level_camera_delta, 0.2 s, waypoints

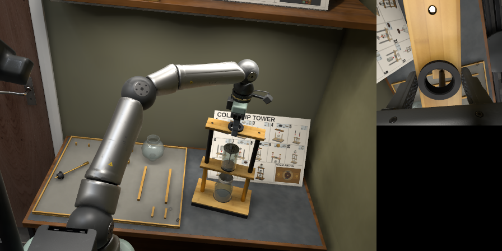R 234 754 1049, 0 100 0, -24 0 -97, 59. Base. Camera 1910, 5 59 81, 100 -8 0

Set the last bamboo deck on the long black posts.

R500505500500500500490 B500500500
